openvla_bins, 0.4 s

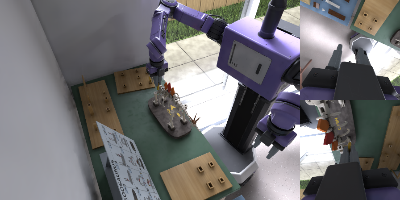R 38 -89 1136, 4 67 74, -89 36 -27, 6. L 378 162 742, 4 68 74, -59 -57 56, 40. Base. Camera 1822, -4 -67 -74

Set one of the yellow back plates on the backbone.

157 153 93 127 125 124 0 128 128 128 128 128 128 110 128 128 128
